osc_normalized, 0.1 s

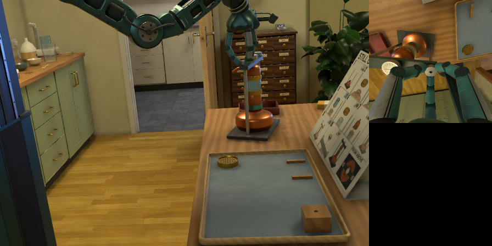R 578 287 258, 0 0 -100, -62 -78 0, 20, tips 0 -18 152, 17 10 152, -15 9 152. Base. Camera 625 -1021 484, -18 94 -30, 98 16 -9

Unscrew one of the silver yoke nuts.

[0.000, -0.003, 0.001, -0.002, -0.001, 0.209, 0.93, 0.000, 0.000, 0.000, -0.005, 0.000, -0.008, 0.000, 0.000, 0.000, 0.000, 0.000, 0.000]
